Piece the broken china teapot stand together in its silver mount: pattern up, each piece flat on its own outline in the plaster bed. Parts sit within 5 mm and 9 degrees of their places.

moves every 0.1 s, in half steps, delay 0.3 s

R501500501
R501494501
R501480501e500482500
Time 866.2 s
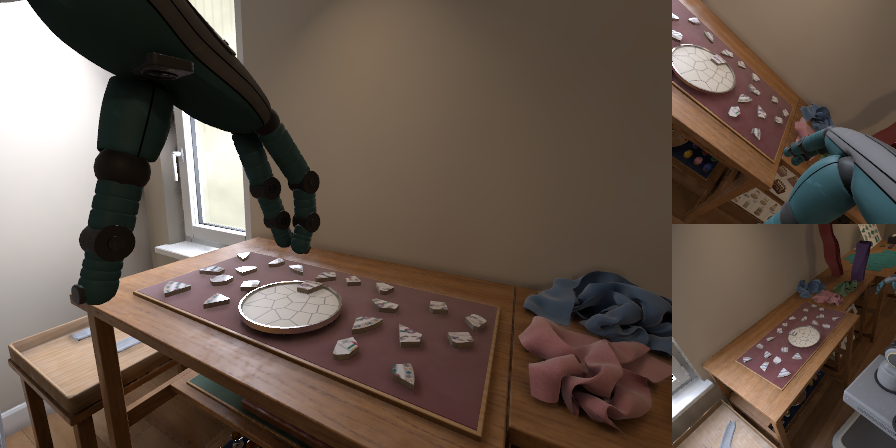C513 R486515286500600500565500576080t513490603i518589604m503589605e394462275

R501462501e500464500
R501450501e500450500
R501450501e500448500
R501458501e500452500
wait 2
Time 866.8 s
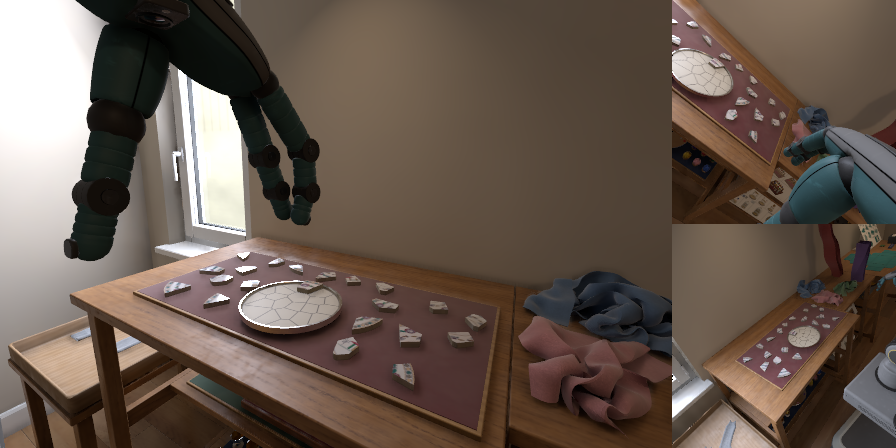C513 R486509286500600500565500576080t513490603i518589604m503589605e394457275

hold
hold
hold
hold
B505497502
B515491507
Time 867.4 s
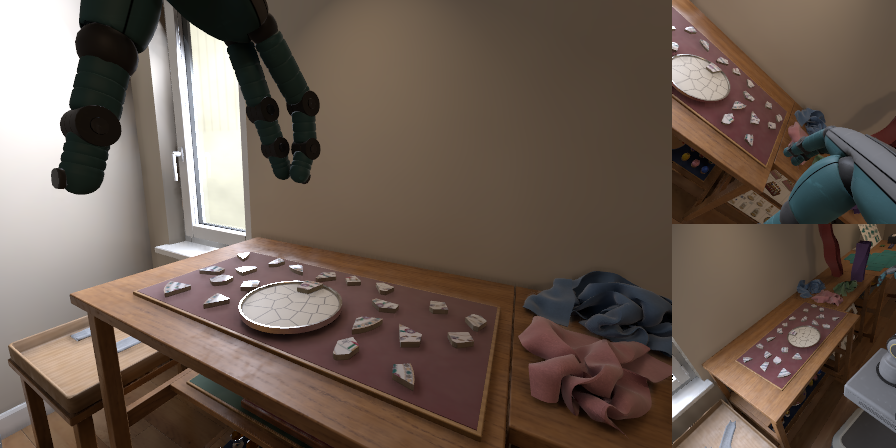C513 R486504286500600500565500576080t513490603i518589604m503589605e394451275

B526484511
R508502503 B535478515
B543474518
B549471521
B553468523
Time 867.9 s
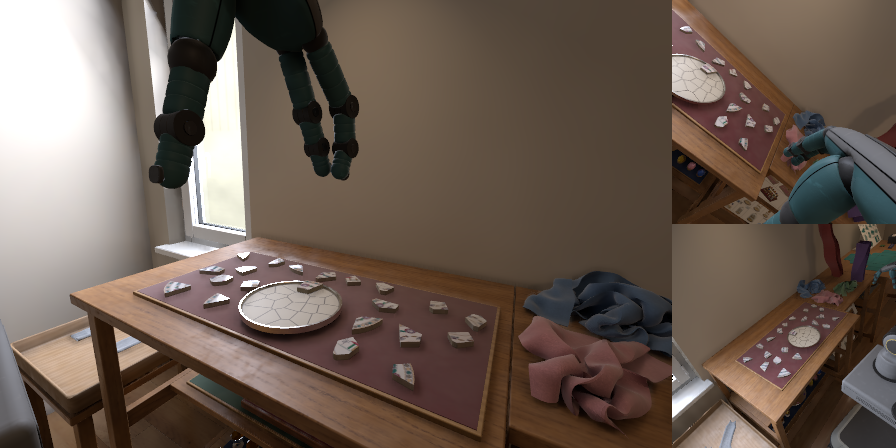C513 R494504292500600500563500578080t513490603i518589604m503589605e401451278

B555467524
B555468524
B552469522
B547472520
B539476517
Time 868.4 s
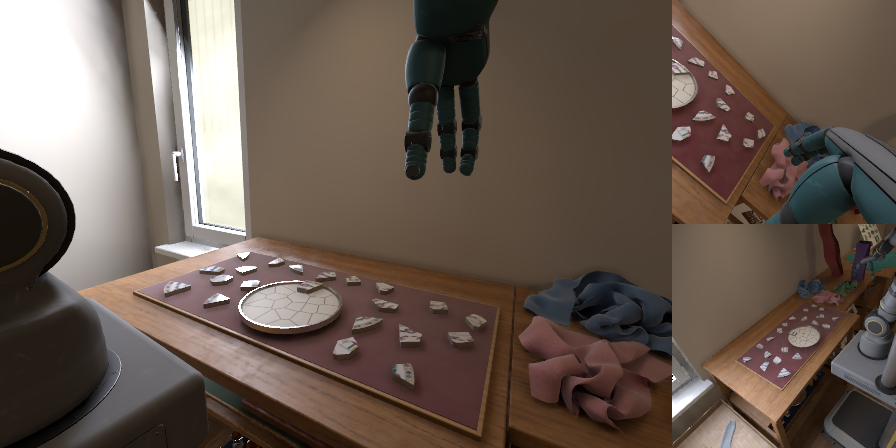C513 R527504314500600500556500583080t513490603i518589604m503589605e437451292

B531481513
B521487509
B510494505
hold
hold
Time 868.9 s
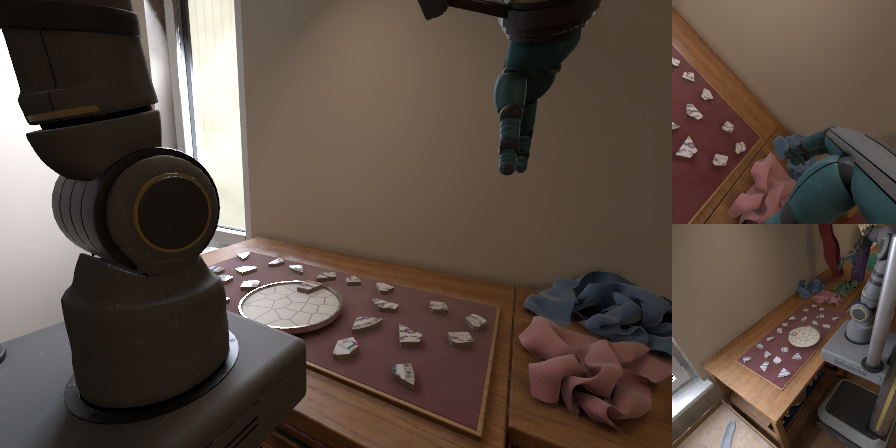C513 R546504328500600500551500586080t513490603i518589604m503589605e455451301

hold
hold
hold
Ri499500500m500492500
Ri497500500m500471494
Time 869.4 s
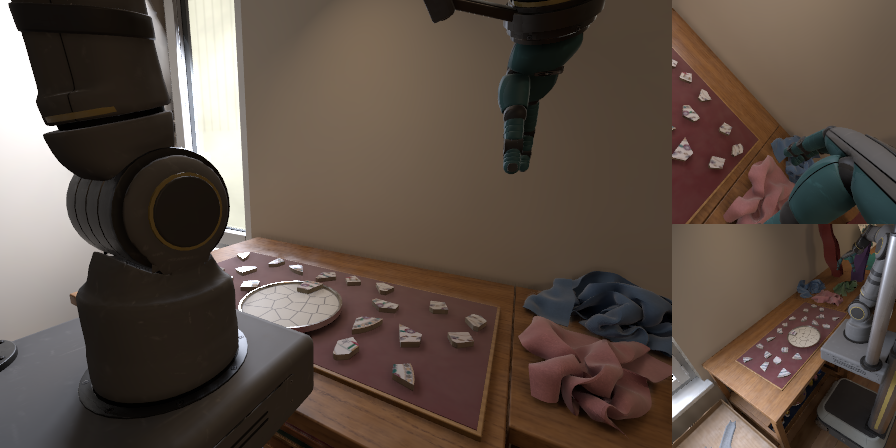C513 R546504330500600500550500586080t513490603i518589604m503589605e458451303

Ri496500500m501454476
Ri496500500m502459464
Rm503477468
hold
Rm500498493
Rm500499495
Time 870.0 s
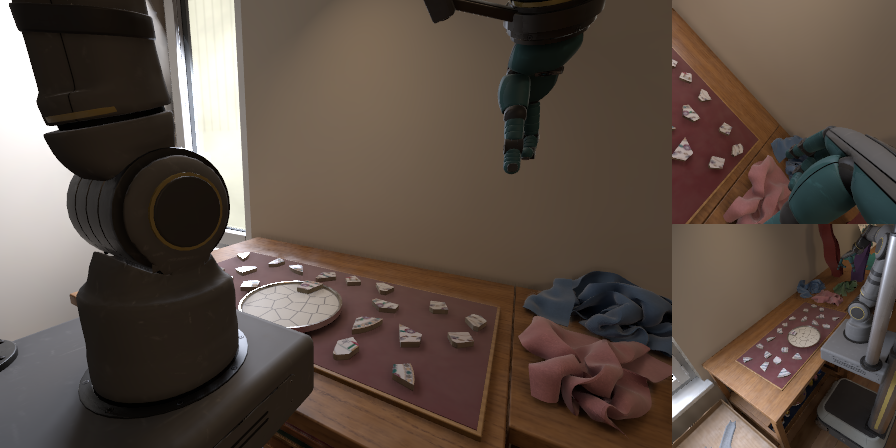C513 R546504330500600500550500586064t513490603i514589604m504544584e458451303

R502506506500498500500t500503501i500496501m500500496
R504522517500494500500t500508501i500491498
R506544530500486500500t500511497i500488492
R511574546500478500500t500512492i500490489
R513596557500472500500t500511487i500491488
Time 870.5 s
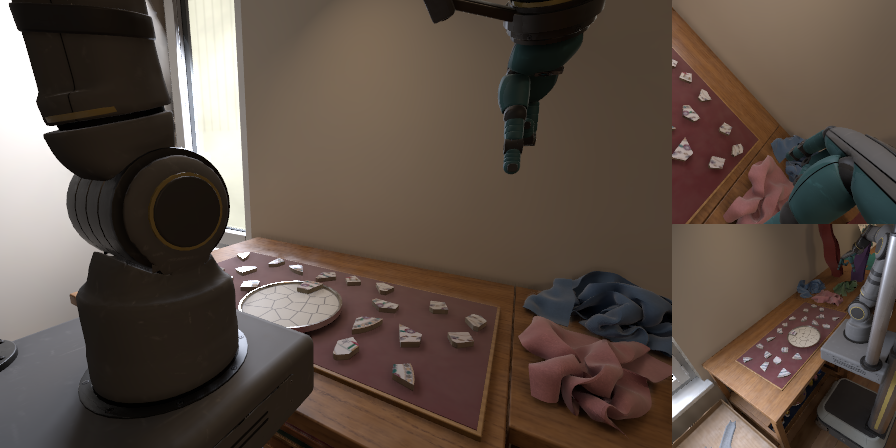C513 R546504330500600500550500587059t513490603i513586605m505536563e458451303

R517610562500470500500t500510489i500490493e575500652
R518614561499470498500t500510494i500495498
R520620559499470498500t500507499i501494497m500500499
R521624561502470499500t500500499i500498499m499500500
R518624563502468499500t500502499m500500501
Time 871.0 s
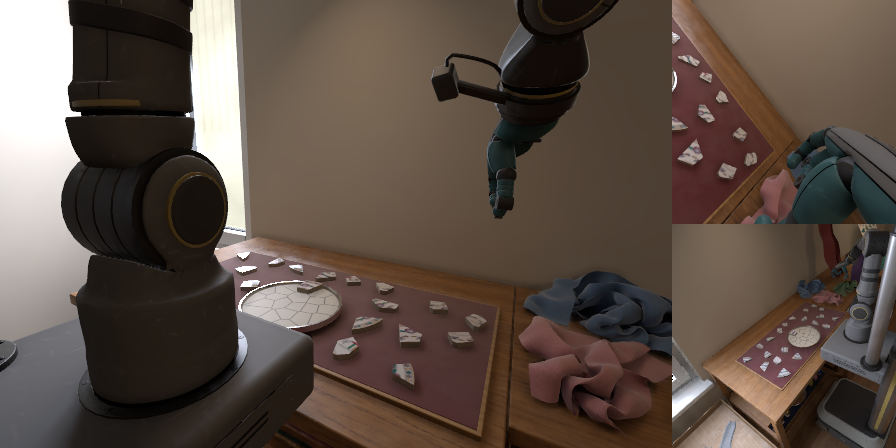C513 R549523341499600500533500594029t513510592i513566592m505537562e472451326

R516624565502468499500t500508497i501492498m500500499
R515622563500468500500t500502499i500500501m501500500e575570562
R515620563500470500500t500503499i500496499m500500499e569574557
R511612558500472500500t500498500i499504501m500500501e559574546
R508600550500476497500
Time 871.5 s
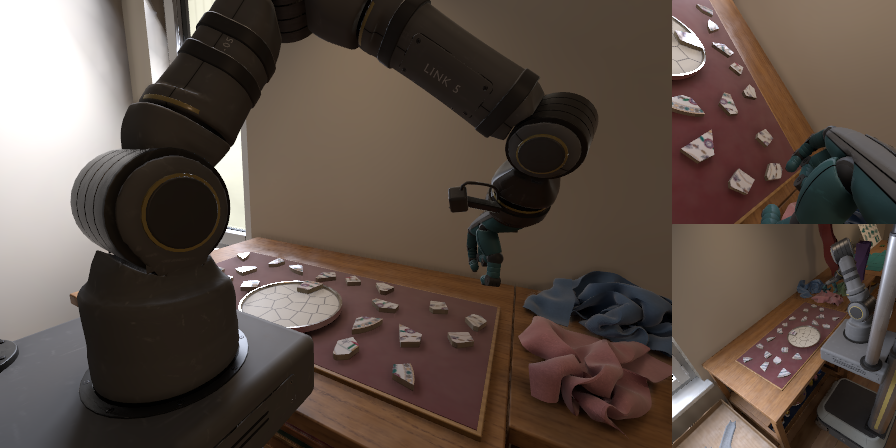C513 R552548353500600500512500599021t513516591i514561591m505537562e488460343

R506576537500482497500t501498501
R504552527502488499500
R503528515
hold
hold
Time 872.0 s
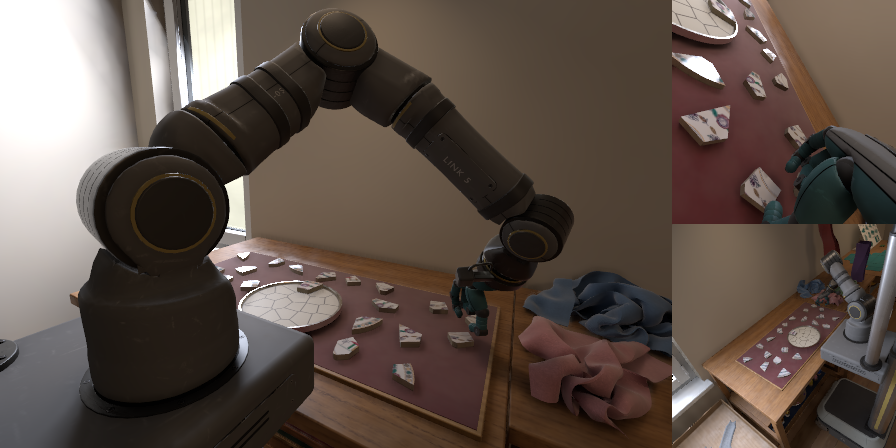C513 R555573365500600499490501600021t513516590i514563591m505537563e502477353

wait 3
R500498500
R501498502
hold
hold
R500498500
hold
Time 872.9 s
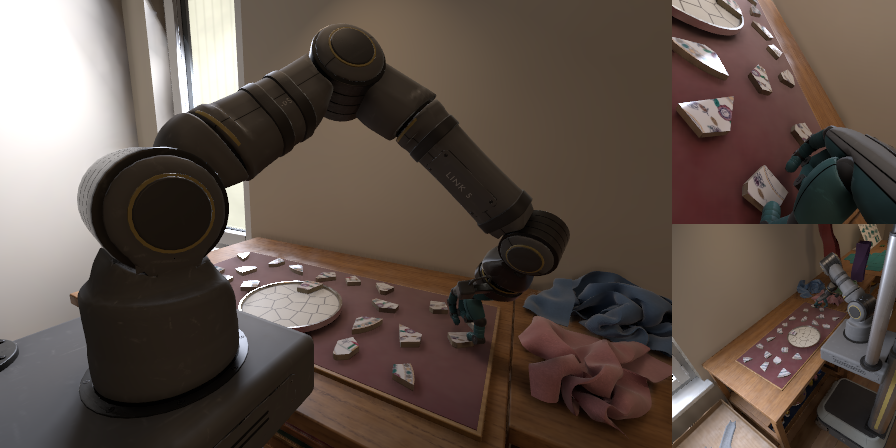C513 R555575366500600500489500599021t514516591i514563591m505537563e503478353

hold
R498508501
R498520501
R498526501
R500526500t500501500i500499500
R500518500t500502500
R498512501499500498500t500504499i501496499m500500498
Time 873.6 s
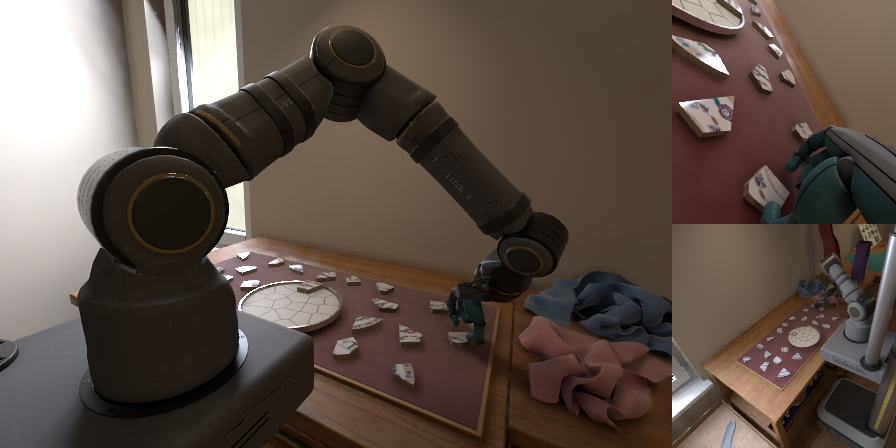C513 R555577367500600500489500599021t514516591i514563591m505537563e504480353

Rt500507498i501494498m500500497
hold
R500502500t500505499m500500497
Ri500497500
Ri500496500m500500497
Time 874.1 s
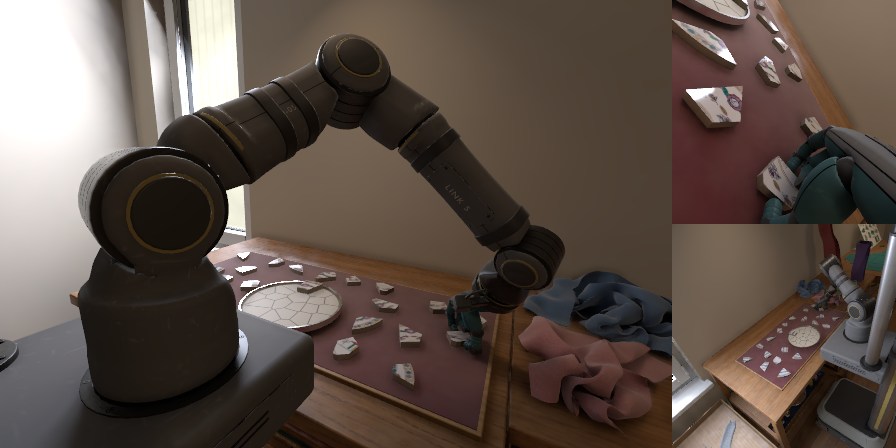C513 R555580367500600500489500599016t514519590i514559590m505537561e504481354

Rt501504499
R500498500t501505499i501495499m500500497
R500492500
R500482500
R500472500t500506499i500494499m500500498
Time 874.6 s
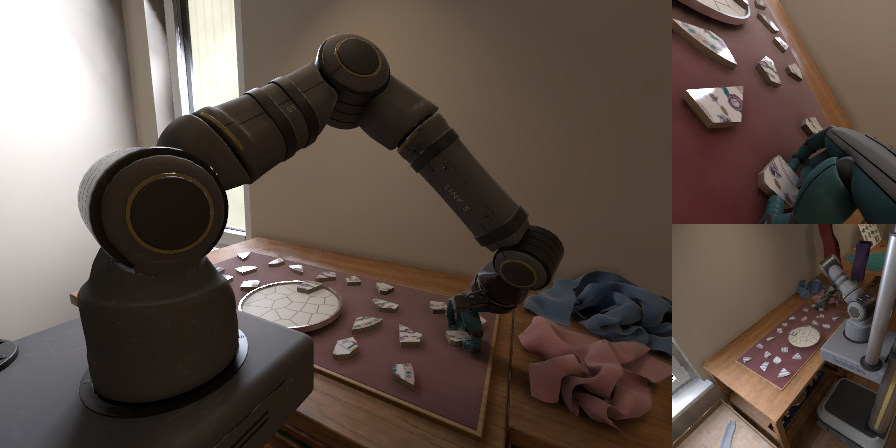C513 R555580367500600500489500599014t514521590i514558590m505537557e504481354

R500470500
R500472500
R500480500
Ri501494498m500501499
hold
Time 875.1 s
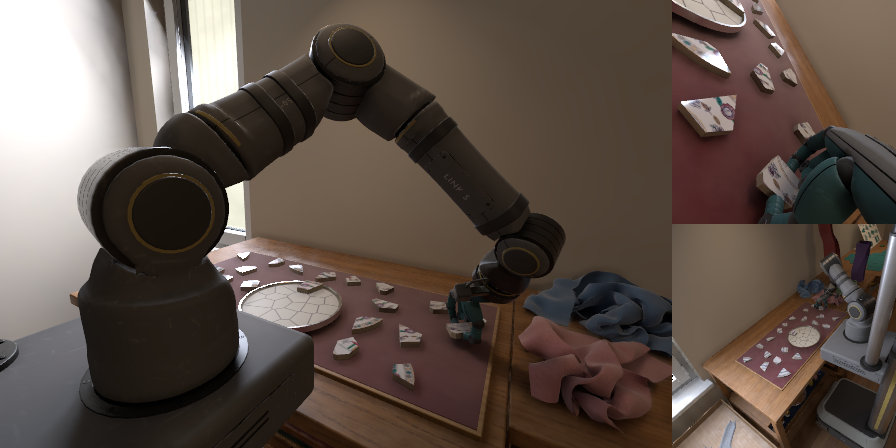C513 R555576367501600500489500599013t514521590i514558591m505537554e503478353

hold
R477494509500486500500e490496510
R449490518501470502500
R417488531501452502500
R393488539501438502500
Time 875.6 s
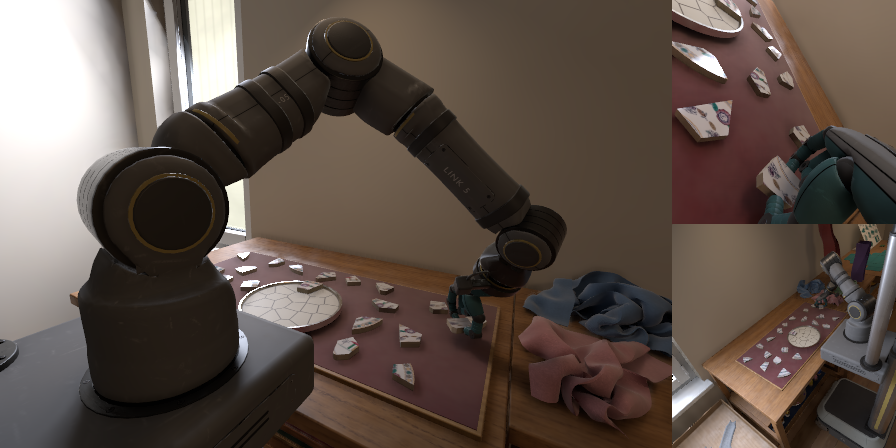C513 R555574367500600500489500599014t514521590i514558591m505538553e502477353

R381490542500430503500
R376494543500426503500e448478520
R373498543500426503500e446480521
R369498543500426503500e442482519
R367498544500426503500e441482517
